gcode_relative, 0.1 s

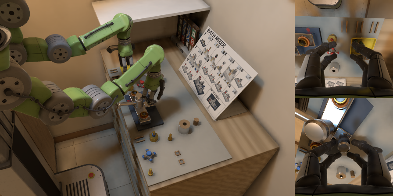R 555 38 95, 0 0 -100, 82 57 0, 37, tips 18 -27 146, 18 27 146, -18 15 144, -18 -15 144. L 487 275 125, 0 0 -100, 0 100 0, 37, tips 19 26 147, 18 -26 146, -18 -26 147, -18 26 147. Base. Camera 280 -682 896, 22 66 -72, 95 -32 0

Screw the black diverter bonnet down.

T1 G91 G1 X0.5 Y0.0 Z0.3 A0.0 B0.0 C1.6 S38.8
T1 M100 (thumb) 0.0 1.2 -0.5
T1 M100 (ring) 0.0 -1.2 0.3
T2 G91 G1 X0.0 Y0.0 Z0.0 A0.0 B0.0 C0.0 S37.3
